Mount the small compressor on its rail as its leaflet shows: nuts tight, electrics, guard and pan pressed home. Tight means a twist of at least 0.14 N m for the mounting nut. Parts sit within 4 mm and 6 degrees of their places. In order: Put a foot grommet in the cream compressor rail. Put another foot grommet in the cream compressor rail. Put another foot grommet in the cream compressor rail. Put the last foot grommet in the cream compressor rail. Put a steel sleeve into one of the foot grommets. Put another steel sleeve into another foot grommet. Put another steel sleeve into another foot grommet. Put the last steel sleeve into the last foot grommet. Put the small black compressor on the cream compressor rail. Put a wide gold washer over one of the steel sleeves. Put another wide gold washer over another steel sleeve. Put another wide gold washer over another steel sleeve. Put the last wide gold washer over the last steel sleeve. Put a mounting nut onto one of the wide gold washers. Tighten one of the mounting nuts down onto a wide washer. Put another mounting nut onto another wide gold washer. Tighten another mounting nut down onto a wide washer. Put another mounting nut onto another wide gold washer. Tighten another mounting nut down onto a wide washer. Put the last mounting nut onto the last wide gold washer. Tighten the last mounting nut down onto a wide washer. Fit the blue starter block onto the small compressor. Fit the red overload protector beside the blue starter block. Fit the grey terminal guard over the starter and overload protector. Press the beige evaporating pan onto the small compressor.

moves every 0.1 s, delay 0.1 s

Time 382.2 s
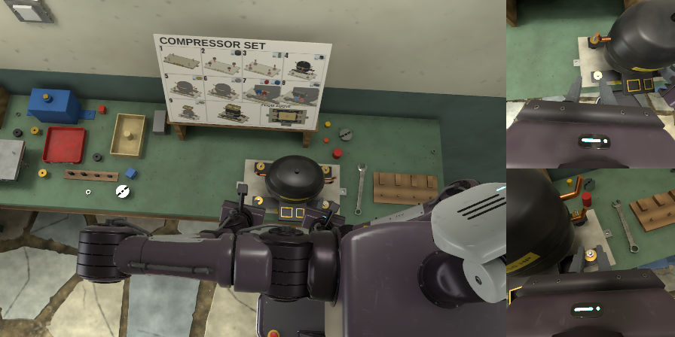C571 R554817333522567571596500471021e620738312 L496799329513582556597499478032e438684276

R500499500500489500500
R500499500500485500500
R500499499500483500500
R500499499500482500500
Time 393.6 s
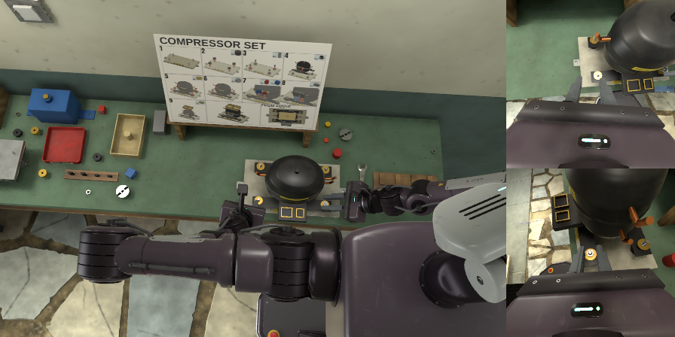C571 R552817332426567508511499599021e657717322 L496799329513582556597499478032e438684276

R501499498500481500500e493495507
R501499498500481500500
R501499498500483500500
R501500498500486500500
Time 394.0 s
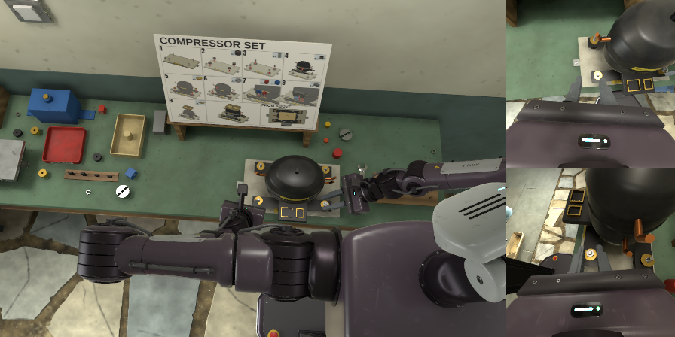C571 R552817332427567487482499598021e653714326 L496799329513582556597499478032e438684276

R501499499500492500500
R501499499500497500500
hold
hold
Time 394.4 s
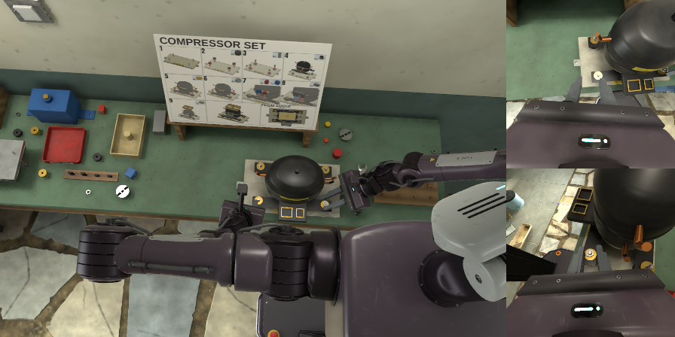C571 R552816332428567482475499597021e651713327 L496799329513582556597499478032e438684276

R501499499500500500497
hold
hold
R500500499500500500497
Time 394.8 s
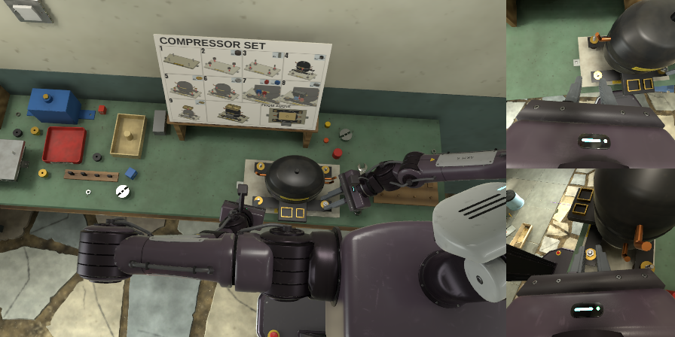C571 R552816332428567482475500597018e651713327 L496799329513582556597499478032e438684276

hold
R501499499500500500497
R501499499
R501499500501500500497
